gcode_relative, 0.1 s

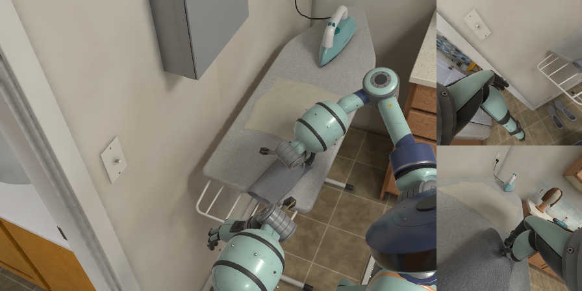R 426 -396 903, -1 -17 -98, -8 -98 17, 0, tips 17 38 125, 24 51 126, 4 54 127, -13 47 121. L 426 53 1061, 0 0 -100, -100 0 0, 96, tips 15 12 123, 21 -106 124, 4 -106 125, -13 -107 122. Camera 117 577 2097, 36 -57 -74, -89 -45 -8

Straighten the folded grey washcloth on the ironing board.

T1 G91 G1 X-0.8 Y-0.1 Z1.8 A2.3 B0.2 C-0.2 S0.0
